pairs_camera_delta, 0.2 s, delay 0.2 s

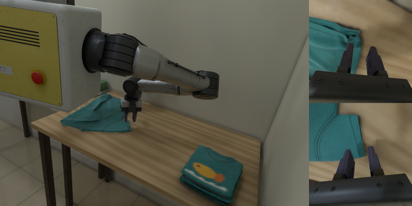R -121 75 996, -13 91 40, 96 2 27, 30. L -112 -41 1247, -11 89 44, 95 22 -22, 30. Base. Camera 533, 12 -91 -40

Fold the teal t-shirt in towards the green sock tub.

R: position x=-4 y=+20 z=+8 rotation rx=-0.1 ry=+0.5 rz=+0.2 | L: position x=-4 y=+23 z=+10 rotation rx=+0.0 ry=-0.5 rz=+0.0 | base forward=+0 left=+0 turn_left=+0.0
